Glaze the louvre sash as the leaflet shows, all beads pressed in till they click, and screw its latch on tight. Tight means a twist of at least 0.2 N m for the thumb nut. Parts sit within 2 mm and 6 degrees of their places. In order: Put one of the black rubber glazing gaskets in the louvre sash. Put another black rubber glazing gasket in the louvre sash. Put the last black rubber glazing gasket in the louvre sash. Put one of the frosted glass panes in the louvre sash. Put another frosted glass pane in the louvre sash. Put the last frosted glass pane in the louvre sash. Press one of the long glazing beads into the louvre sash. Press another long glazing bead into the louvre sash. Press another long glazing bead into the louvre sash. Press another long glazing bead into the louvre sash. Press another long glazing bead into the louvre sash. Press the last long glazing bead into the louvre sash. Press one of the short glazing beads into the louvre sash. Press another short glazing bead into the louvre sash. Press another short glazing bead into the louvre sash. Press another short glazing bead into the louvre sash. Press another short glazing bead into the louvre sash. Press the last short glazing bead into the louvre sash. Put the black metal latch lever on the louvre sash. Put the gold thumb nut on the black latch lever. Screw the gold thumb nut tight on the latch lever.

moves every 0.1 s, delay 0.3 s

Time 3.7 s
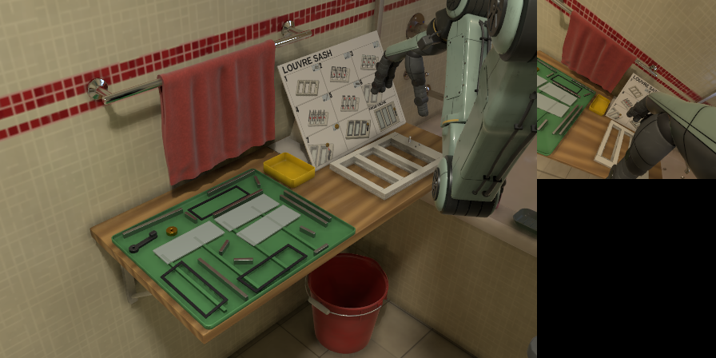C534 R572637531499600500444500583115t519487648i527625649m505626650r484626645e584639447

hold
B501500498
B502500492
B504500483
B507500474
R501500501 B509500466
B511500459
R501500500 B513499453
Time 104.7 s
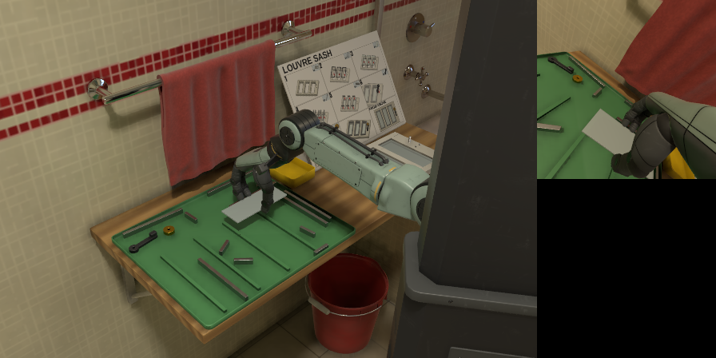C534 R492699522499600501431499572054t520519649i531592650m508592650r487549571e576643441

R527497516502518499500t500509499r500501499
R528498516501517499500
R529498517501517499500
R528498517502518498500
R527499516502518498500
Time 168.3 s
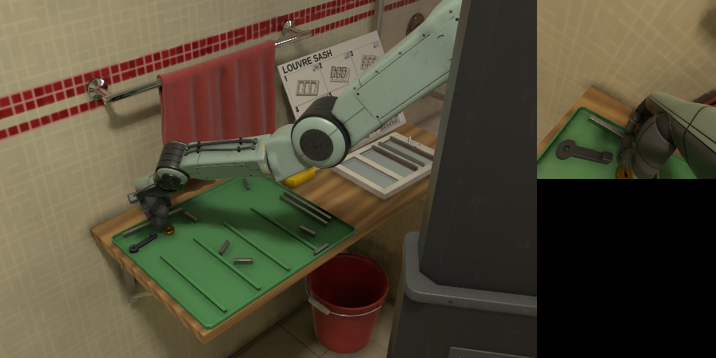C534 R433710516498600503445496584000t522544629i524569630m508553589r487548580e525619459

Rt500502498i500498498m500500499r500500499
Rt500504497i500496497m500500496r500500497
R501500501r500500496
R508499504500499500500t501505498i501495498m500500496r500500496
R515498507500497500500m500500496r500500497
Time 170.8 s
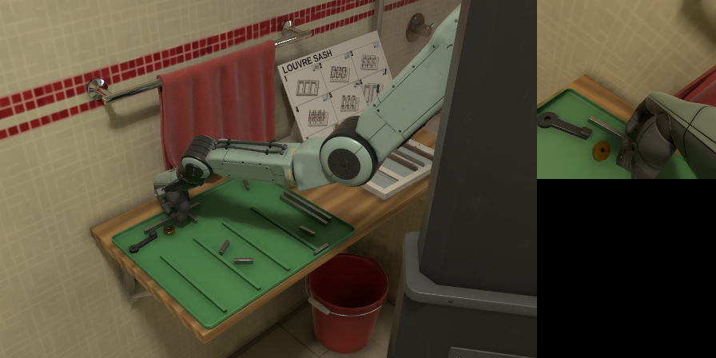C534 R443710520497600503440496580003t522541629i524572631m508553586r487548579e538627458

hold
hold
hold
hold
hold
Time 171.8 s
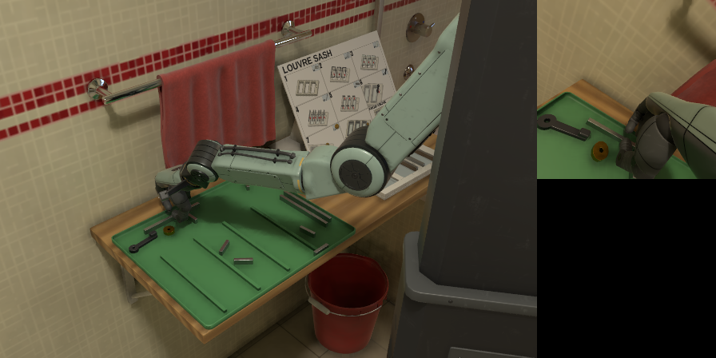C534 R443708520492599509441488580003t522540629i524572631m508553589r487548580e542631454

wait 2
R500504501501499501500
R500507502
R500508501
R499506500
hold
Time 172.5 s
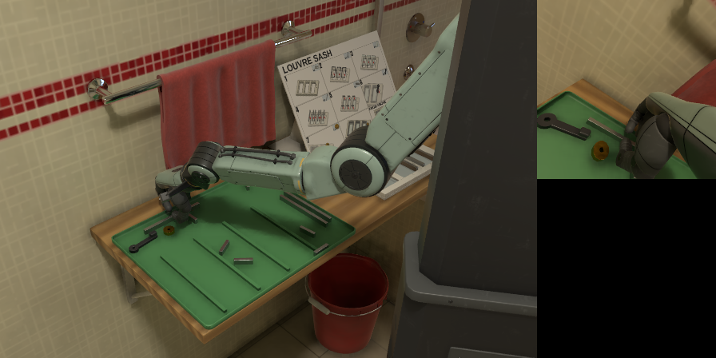C534 R444709520492599510440487579003t522540629i524572631m508553589r487548580e542631454

hold
hold
hold
hold
hold
Rt500504500i500496500
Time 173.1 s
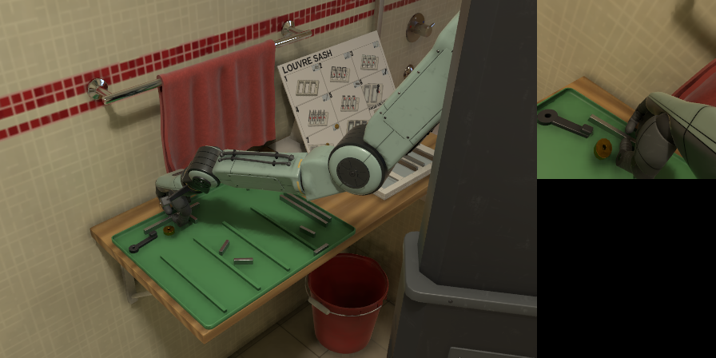C534 R443711520492599510440487579003t522540629i524572631m508553589r487548580e541630455

Rt500505500i501495500
Rt500505500i501495500
Rt500504500i501495500
Rt500499500i500499500
Rt500502498i500497498m500500499r500501499
Rt501504497i501495497m500500496r500501497
Rr500500496
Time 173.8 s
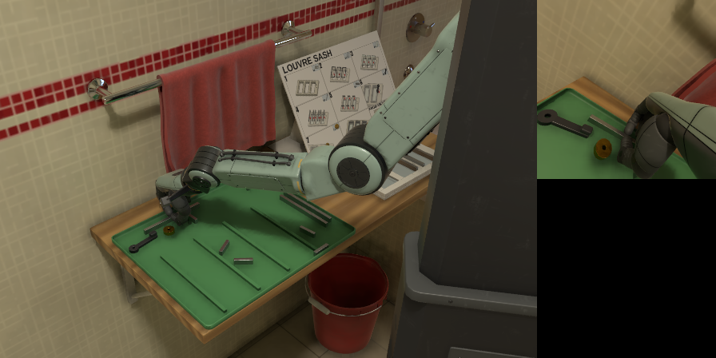C534 R443711520491599510440487579000t522545629i525567632m508553589r487548580e541630455

R500499500t501505498i501495498m500500496r500500496
R500497500i501494497m500500496r500500497
R500493500t501506498m500500496r500500497
R500491499m500500496r500500497
R500485500
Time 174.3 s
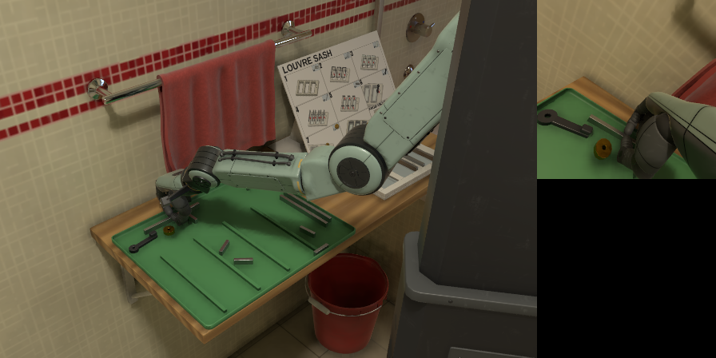C534 R443711520492599510440487579000t522545629i525567631m508553584r487549575e541630455

R501475500m500500496r500501497
R511473504500503500500
R528480510500509499500
R541490515500513499500m500501498r500501498
R546496517500515500500
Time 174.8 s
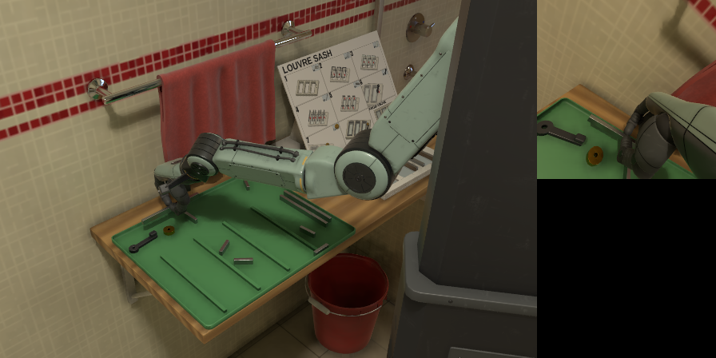C534 R444701520491599510441486579000t523545629i525567631m508553578r487549570e544632454

R548500517499516500500
R550500518500517499500r499501499
R550500519500517499500
R550500520500516499500
R549500520500516499500
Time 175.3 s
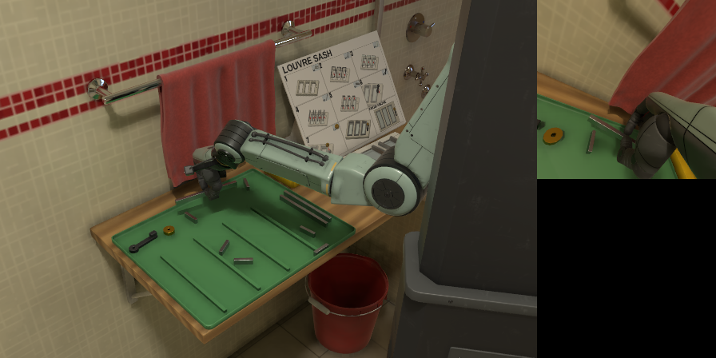C534 R467697528494599511463487592000t523545629i525567631m508554576r487551568e556637450

R547500520500517499500
R547501520500517499500
R548502520500516499500
R548502520500516499500
R548501520500517499500
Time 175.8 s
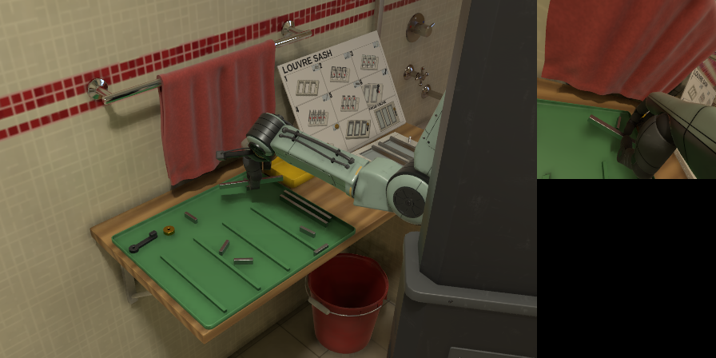C534 R491697538497599512490488599000t523545629i525567631m508554576r486551567e566640447

R548501520500517499500
R549501520500516499500
R549500521500516499500
R548501521500517499500
R547501521500517499500
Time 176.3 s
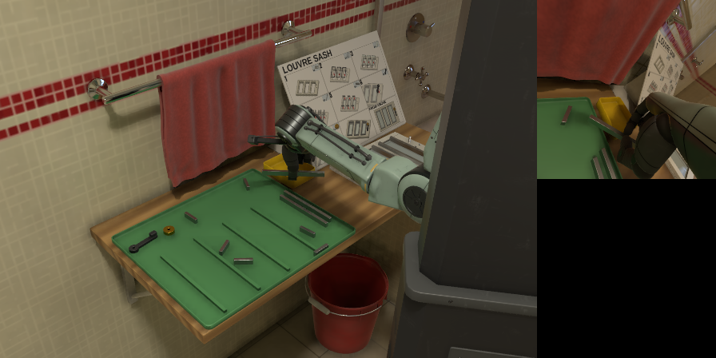C534 R520697549501599511523489597000t523545629i525567631m508554576r486551567e571641447

R548501521500517499500
R547500521500516499500
R546499520500516499500
R546500520500517500500
R547501520500517500500
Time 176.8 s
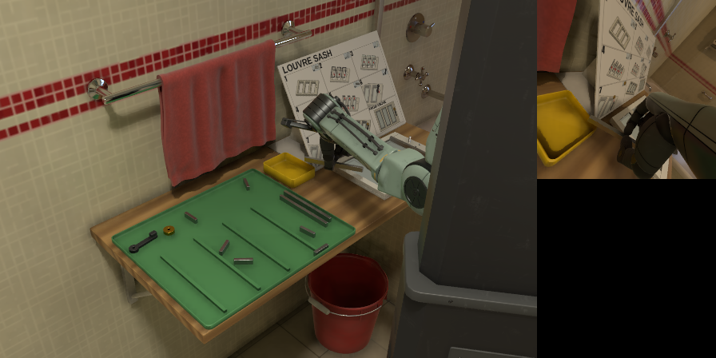C534 R546698560505599509551490585000t523545629i525567631m508554576r486551567e574641452

R545501520500516499500
R542500520500515499500
R534503517500512499500
R522511511500508499500
R511515506501505499500
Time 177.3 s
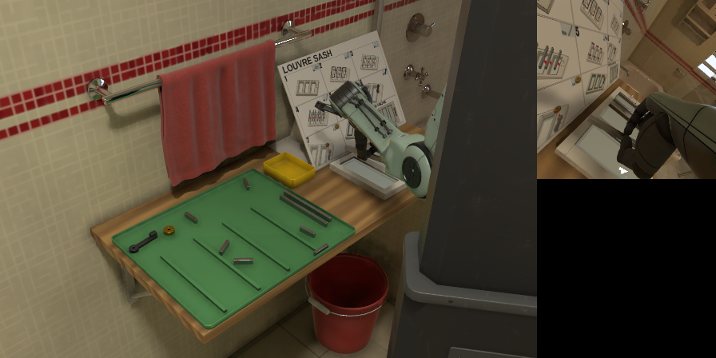C534 R571698571506600507575491566000t523545629i525567631m508554576r486551567e575638461

R504513502
R500507501
hold
hold
hold
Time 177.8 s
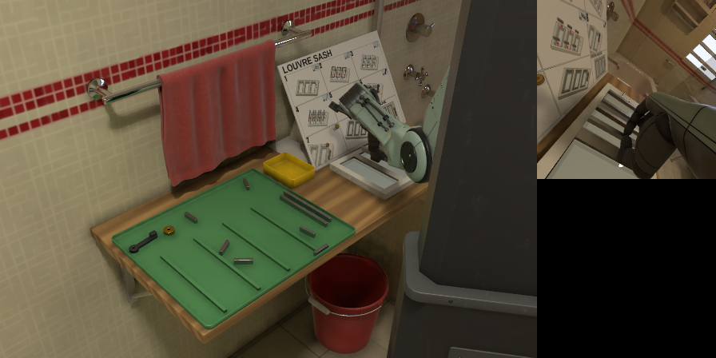C534 R580704575508599506581490557000t523545629i525567631m508554576r486551567e575636469

R500504498498500501500
R499507497497500502500
R499506498
R500503500500499501500
R500502501501499501500
R500502501501500502500
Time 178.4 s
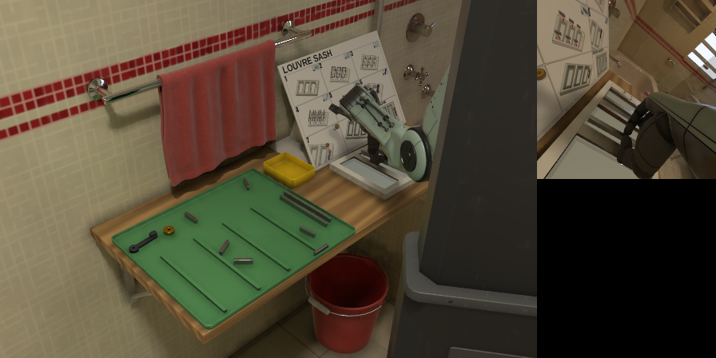C534 R579706574507600504582492557000t523545629i525567631m508554576r486551567e575635470

R500502499502500502500
R500502499503500502500
R499501498
R498500498
hold
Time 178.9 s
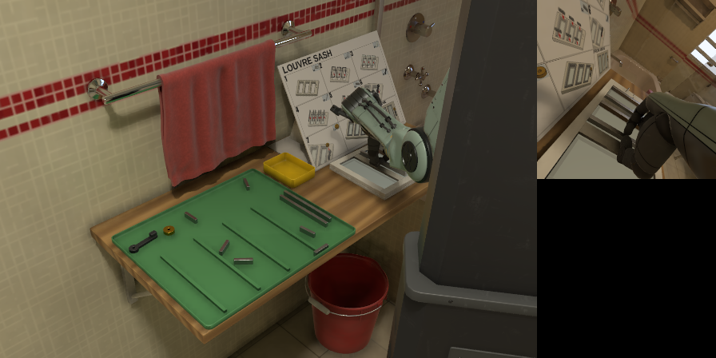C534 R579707575504600506581493558000t523545629i525567631m508554576r486551567e576636469

R500501499
R501504499
R501506500
R501507500
R500508499
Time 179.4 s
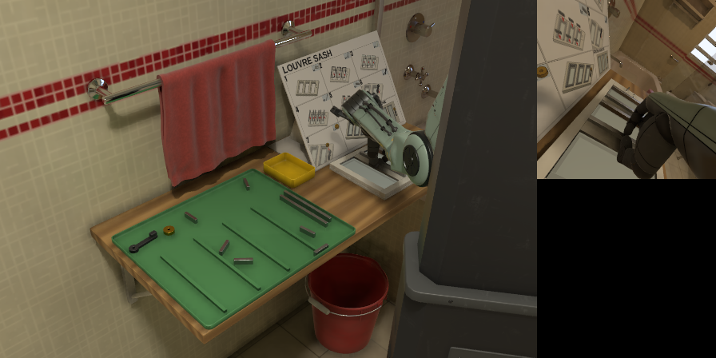C534 R578707574503600508581493558000t523545629i525567631m508554576r486551567e576636467

hold
R500506500
R501503500
R502500500
R502499500
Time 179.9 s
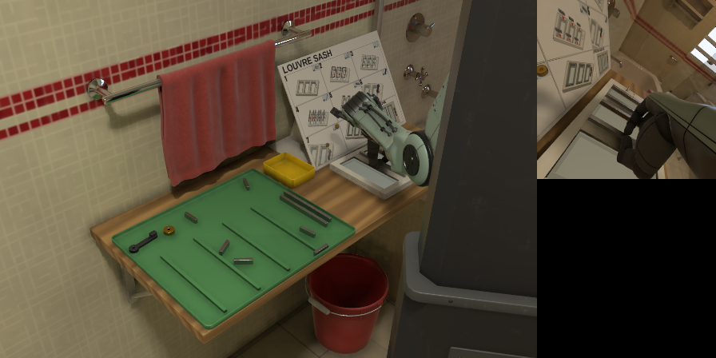C534 R578708574503600508581493558000t522545628i525567631m508554576r486551567e576636468

R501498500
R501497500
R501494500
R501489500
R501486500
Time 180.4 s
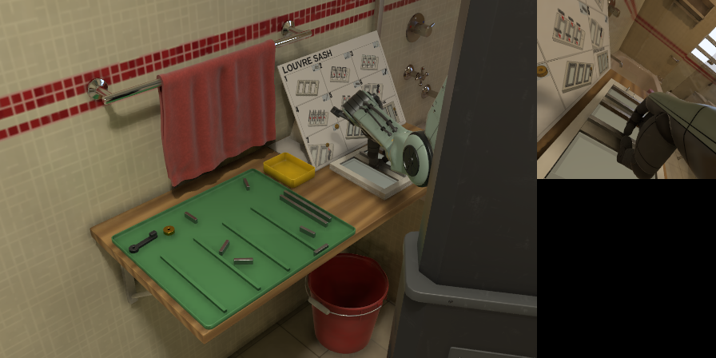C534 R579708574503600508581493558000t523545629i525566631m508554576r486551567e576637467

R501491499t500505497i500497499
Rt500504498
hold
hold
R496488498
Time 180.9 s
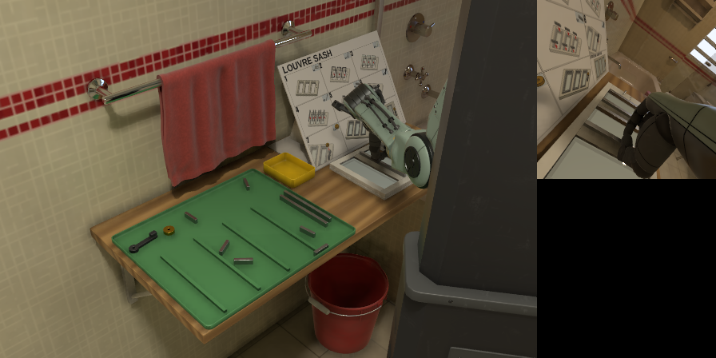C534 R579703574503600508581493558000t523548628i526563629m508554576r486551567e577637466

R490479492500500499500t500502499i500499500m500500502r501499503
R477485481501500498500t500499500i500503501m500499505r501499506
R465496471502500496500t500497500i499506501m500499511r501498511
R460501465502500495500t500497500m500499507r500497508
R459500464502500495500r500499506
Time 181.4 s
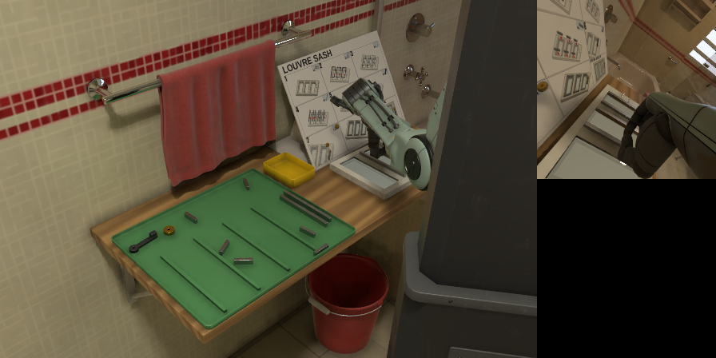C534 R578700573503600508581493558000t523548628i525563629m508554576r486551567e576637465

R459500465502500496500m500500503
R459501465501499496500
R459501465501499496500
R458501463501500496500m499500502
R458501463501500496500
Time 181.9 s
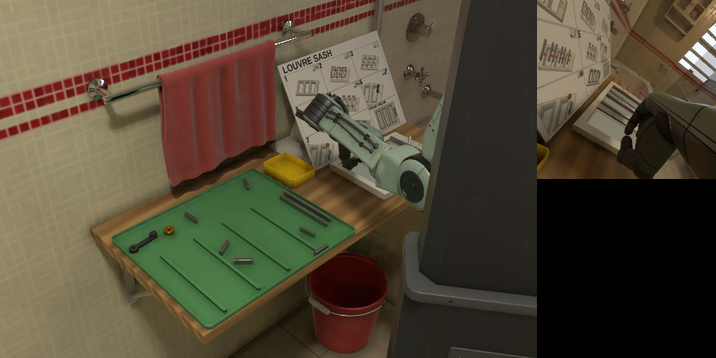C534 R556697555512599513580483557000t522545628i524569630m508552586r487548580e572640454

R458501465501500496500
R460501467501500496500m500500501
R464503469501500496500
R475512477
R485519487500500499500
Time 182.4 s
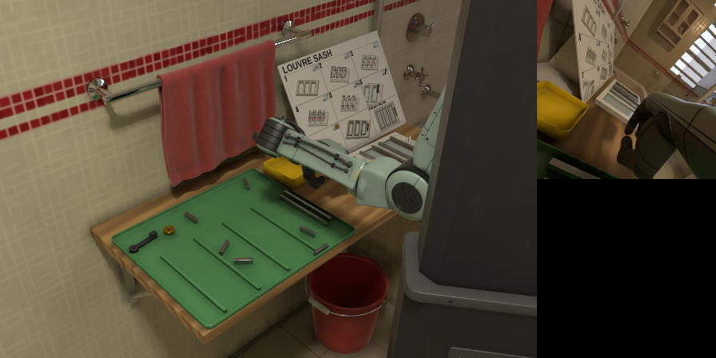C534 R534697536520597517578474557000t522544628i524569630m508552589r487549580e565640449

R494518495
R498513499
R499507500
hold
hold
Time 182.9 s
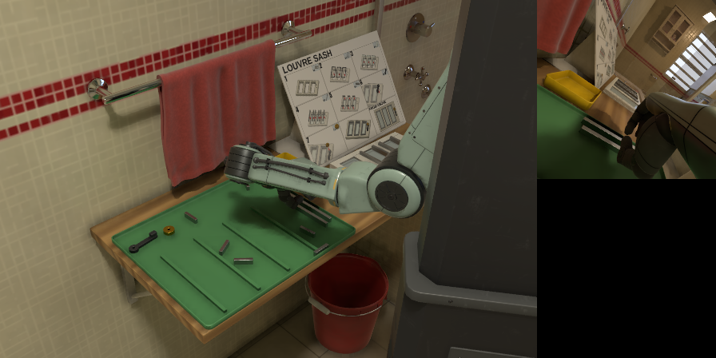C534 R522703526524595519577469557000t522544628i524569631m508552590r487549580e558638449

hold
R500507500
R500514499499500501500
R500514499
R500509500
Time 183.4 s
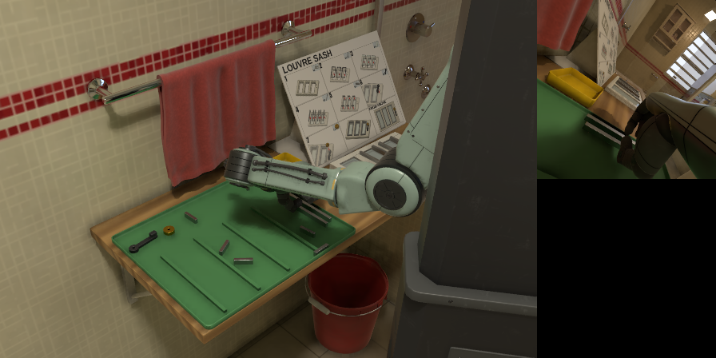C534 R522705526524595518577470557000t522544628i524569631m508552590r487549580e557638450

R500504500
R500501500
hold
hold
Rt500503500i501497500
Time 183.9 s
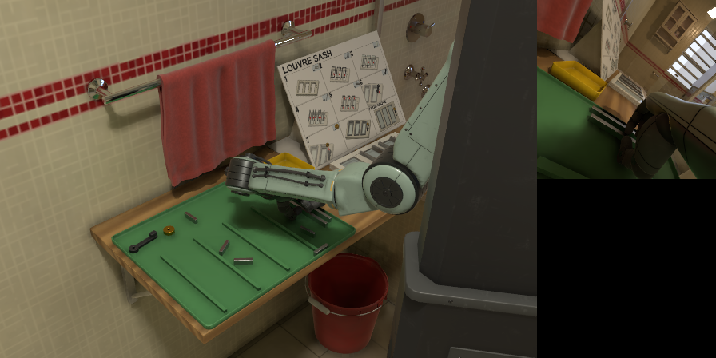C534 R522711526523596518577471557000t522544628i524569631m508552590r487549580e556637450

Rt500505500i501495500
hold
Rt500500499i500498498r500500499
Rt500502498i500496497m500500497r500500497
Rt501504497i501495496m500500496r500500496
R497500498t501505497m500500496r500500496
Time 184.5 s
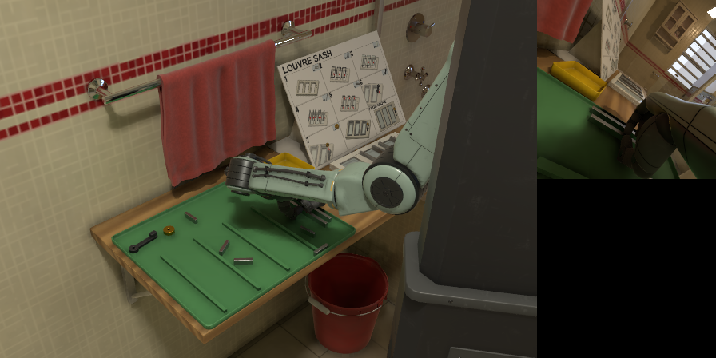C534 R522710526523596518577471557000t522546629i525568632m508552590r487549580e556637450

R492499494m500500496r500500497
R490499492m500500496r500500497
R492501493m500500496r500500497
R496502496m500500496r500501497
Rt500506497m500500496r500501497
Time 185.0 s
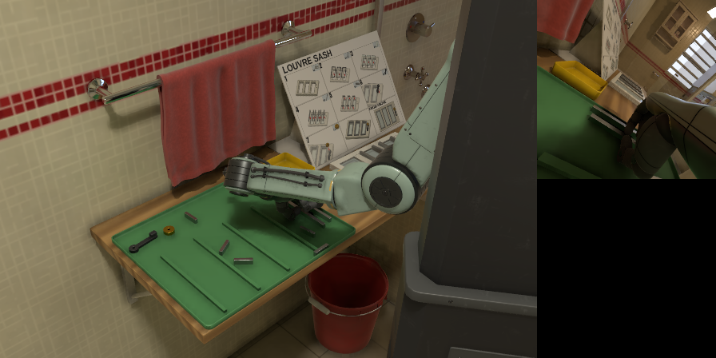C534 R520710524523596517577471557000t523545629i525567630m508552585r487549575e555637450

hold
Ri500495498m500501497r500501497
hold
Rt500503499i500497499m500500499r500500499
Rt501500500i501500500m500499502r500499502
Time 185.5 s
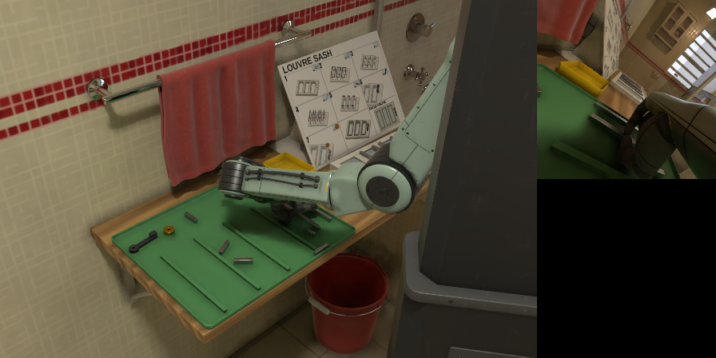C534 R518711523523596518577471557000t523545629i525567630m508552578r487550570e553636450

Rt500499500m500499502
Ri500501500
R499500500t500498500i500502500
Rt500498500
Rt500497500i499503500
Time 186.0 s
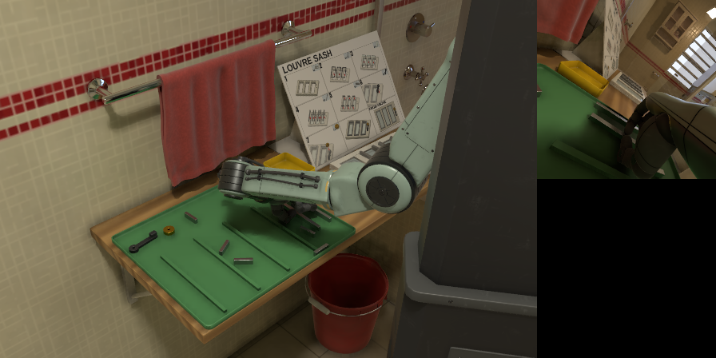C534 R518711523523596517577471557000t523545629i525568630m508552578r487549570e554636450

Rm500500504r500499503
Rt500498500m500500507r500499506
Rm500500507r500499507
R501497500499500501500m500500503r500500505
R501493501498500503500m500500503r500500503
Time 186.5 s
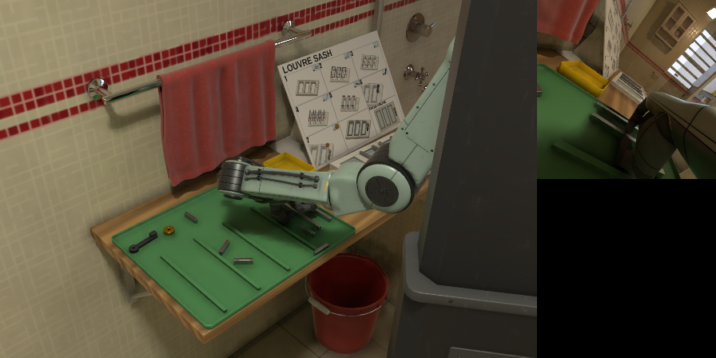C534 R518711523523596517577471557001t523542629i524571630m508552581r487549572e553636450

R502492501496500506500m500500503
R502494501494500508500r500500501
R501497501495500507500m500501502
R501499501496500505500
R500499501498500503500
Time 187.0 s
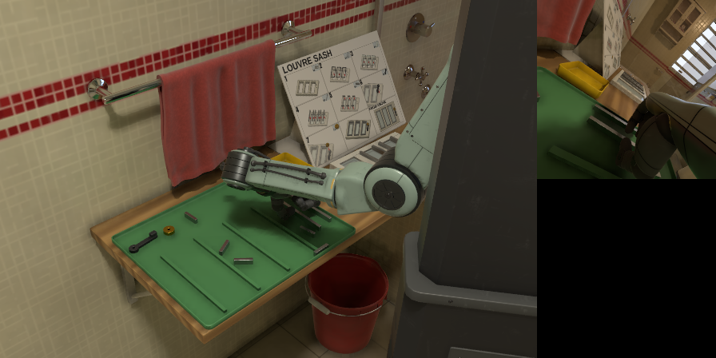C534 R518708523517598513579479558002t523541629i524572630m508552588r487548579e556638449

hold
hold
hold
R501504500499501500500
R501507500499503500500
R500508500
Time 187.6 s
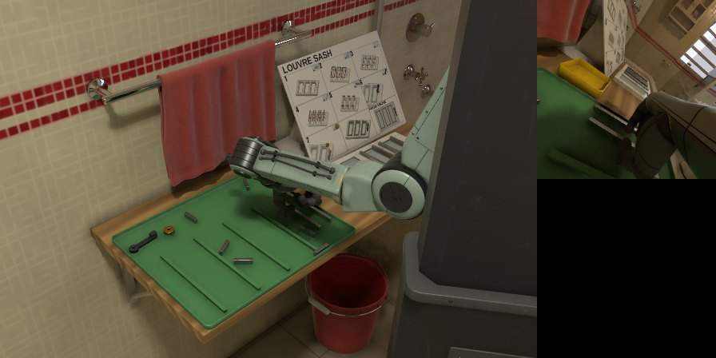C534 R518708523510599508580487559003t522541629i524572630m508553589r487548579e560639449

R500506500500501500500
R500503500
hold
hold
Rt500503500i501497500
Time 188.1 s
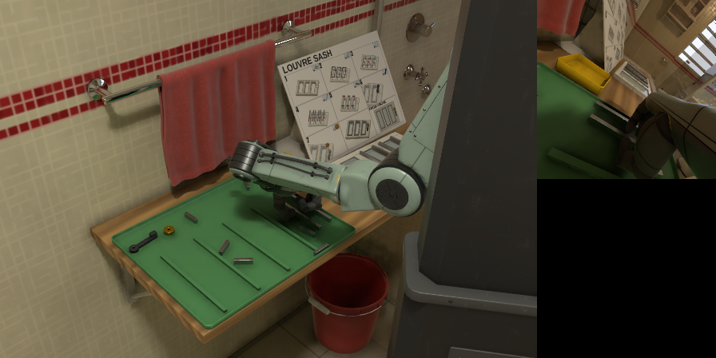C534 R518711523510599507581487557003t523541629i524572630m508553589r487548579e558638450

Rt500505500i501495500
hold
Rt500504500i500495500
Rt500499500i499500500
Rt500501499i500498499m500500499
Rt501503497i501496497m500500496r500500497
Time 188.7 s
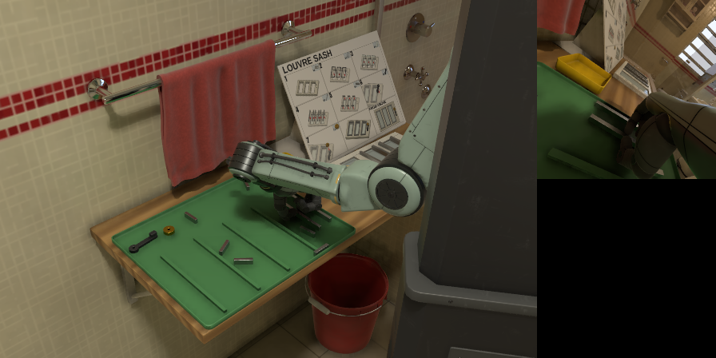C534 R518711523510599507581487557000t523545629i525568631m508553589r487548579e558638450

Rr500500496
R500499500t500505498i501495498m500500496
R500496500m500500496r500500497
R500493500m500500496r500500497
R500492500i501495497m500500496r500500497
R500486500m500500496r500501497
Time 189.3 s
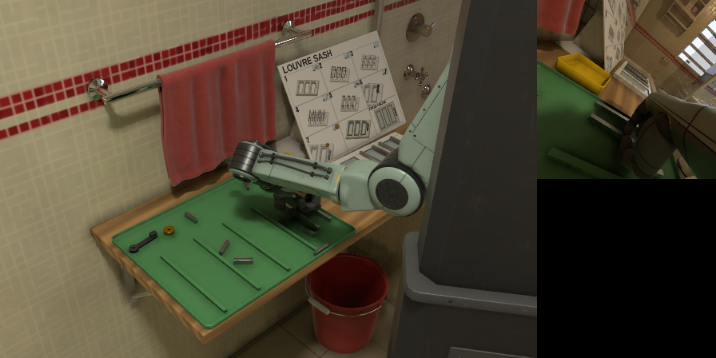C534 R518711523510599507581487557000t523544628i525567630m508553585r487548576e558638450

R500476500m500500497r500501497
R508474507m500500497r500501497
R523480519
R535489528m500501498r500501498
R538496532500500500500
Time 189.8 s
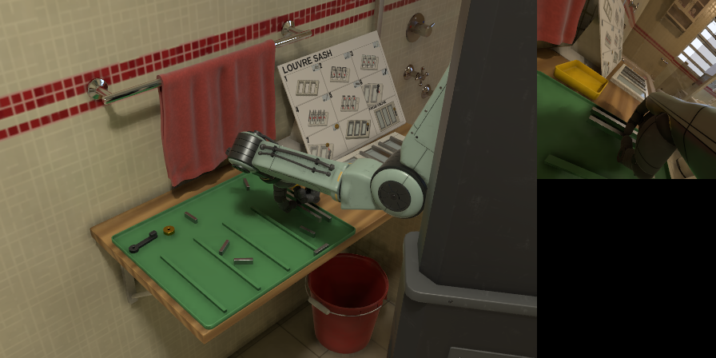C534 R518705523510599507581488557000t522545628i525567631m508553579r487549571e560639449

R539499533500500501500r499502499
R540500533
R539500533
R538500532
R538500532501500500500
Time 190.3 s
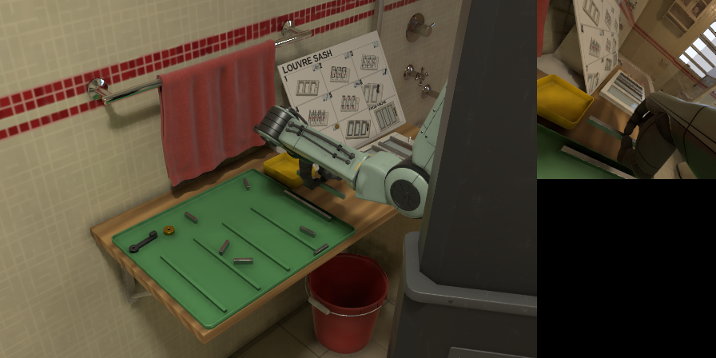C534 R535697537509599506582489557000t522545628i525567631m508554576r487551568e567640451

R537500533
R535500533
R533500532501499500500
R528504526
R519511516
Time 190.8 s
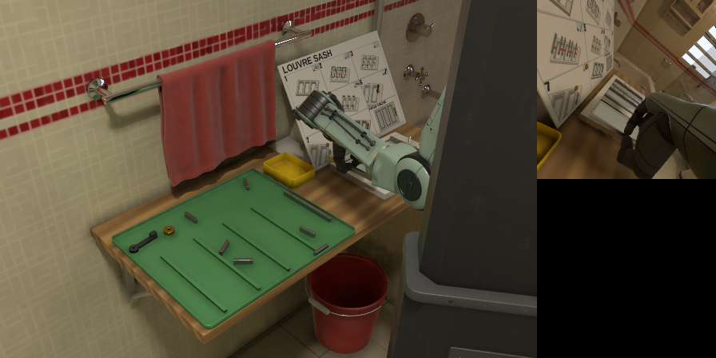C534 R556698555508600506582490557000t522545628i525567631m508554576r486552568e572639456

R510515507
R503513502
R500509500
R499504500
hold
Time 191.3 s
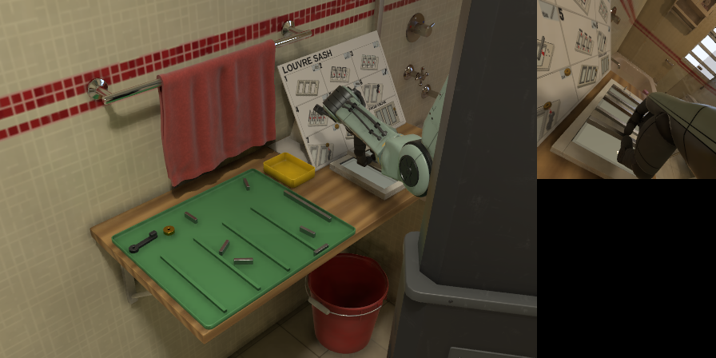C534 R569702566508600506581490558000t522545628i525567631m508554576r486552568e574638462

hold
hold
R507501505501501499500
R513502509503502498500
R510503507
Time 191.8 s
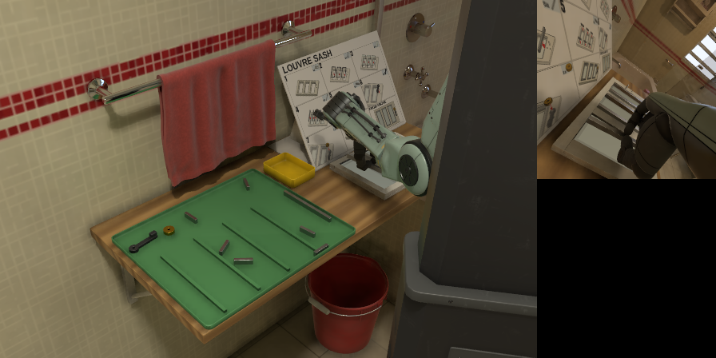C534 R569704566508599507581490557000t522545628i525567631m508554576r486552568e573638463

R503504503
R499503501501500500500
R499503500
R499503501501500501500
R499502502502500501500
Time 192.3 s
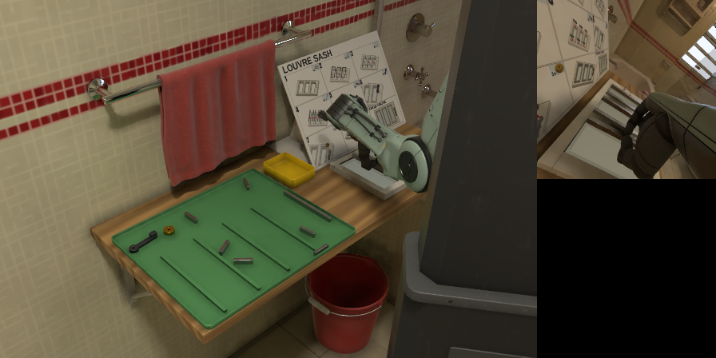C534 R573705569510599509582487556000t522545628i525567631m508554576r486552568e574637464

R500502501502500502500
R501502500502500502500
R502501500502500501500
R503501500
R502501501
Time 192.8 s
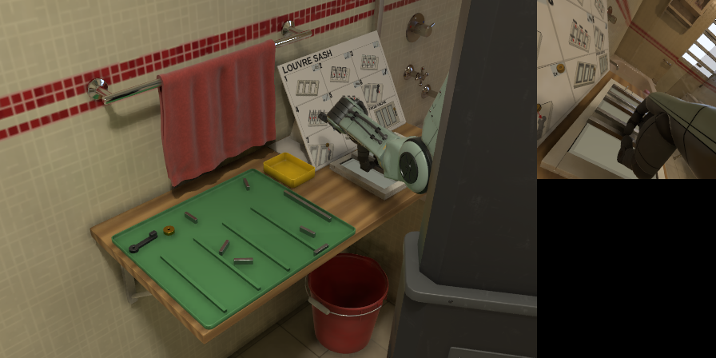C534 R572707570508599512582487555000t522545628i525567631m508554576r486552568e574637464

R501502501
R501504500
R501505500
R501507500
R501508500
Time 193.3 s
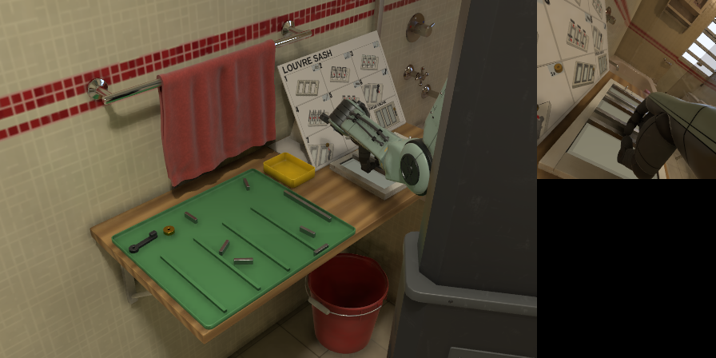C534 R573708570507599513582487555000t522545628i525567631m508554576r486552568e575638463

hold
R501505500t502505499
R501503500
R501500500
R501498500
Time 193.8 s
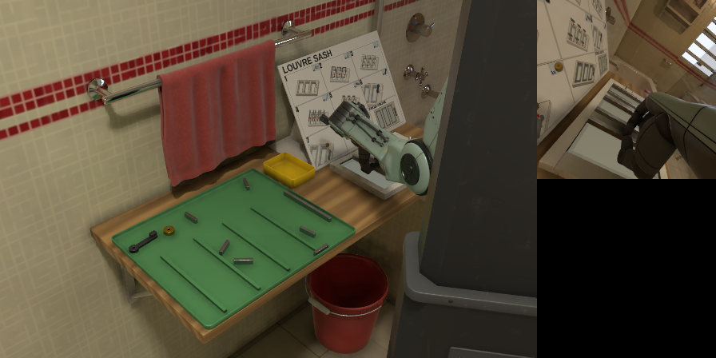C534 R573708570507599514582486555000t522544628i525567630m508554576r486552568e574638463

R501498500
R500496500
R500494501
R500490501
R499487501t501506497i501495497
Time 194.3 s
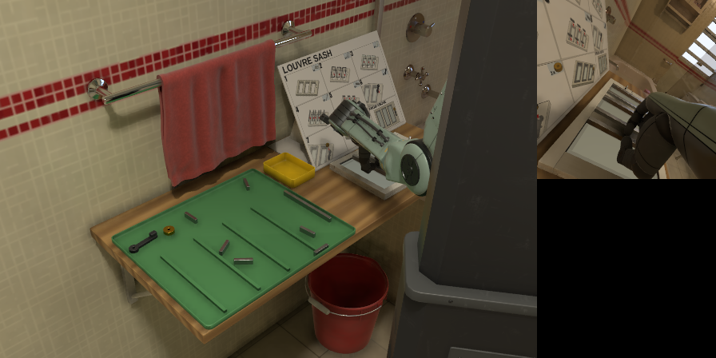C534 R573708570507599513582487555000t522544629i525566631m508554576r486552568e575638463

R500492500t500504498i500498500
hold
hold
Rt500504498i500497499
R499498500
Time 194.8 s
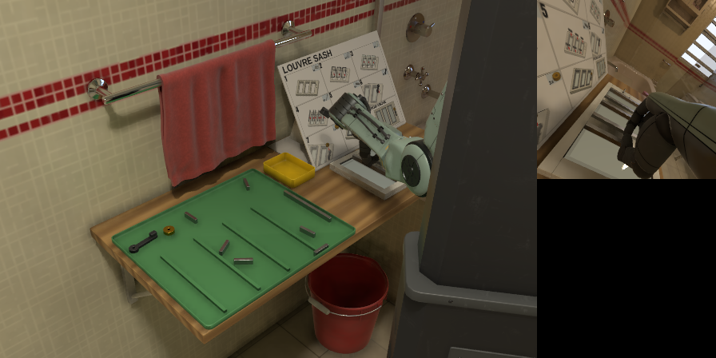C534 R573703570507599513582487555000t523547628i526563629m508554576r486552568e575638462

R496488497t500502499i500499500m500500502r500499502
R491480493t500499500i499504501m500499505r500499506
R478485483499499500500t500497501i499506502m500499511r501496509
R465496472498499499500i499505501m500499507r501497508
R458501466498499499500m500500503r500499506
R457500465498499499500t500499500m500500503
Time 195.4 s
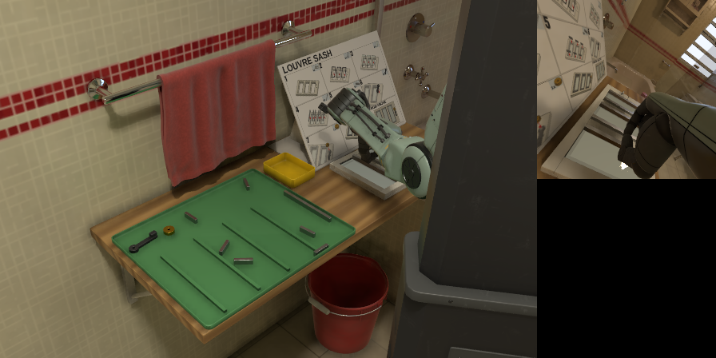C534 R571699569507599513582487555000t522547628i525564630m508553578r486551570e575639461

R457501464
R458501465498499500500
R459501466498499500500m500500502
R459501466497499499500
R460502467
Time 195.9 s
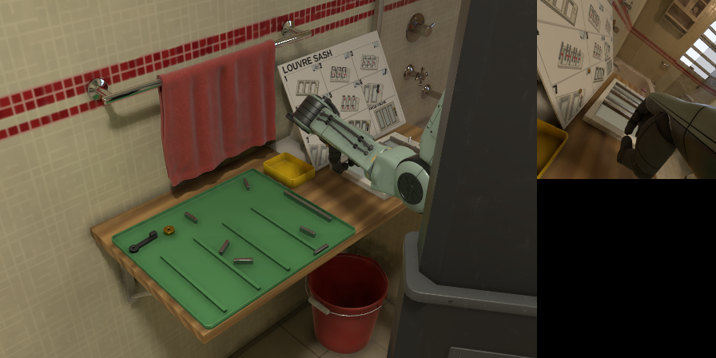C534 R549697551509599512581486557000t522545629i524569631m508552587r486548580e571640453

R463503471498499500500
R474511480498499500500
R487519489
R496519496
R499513499
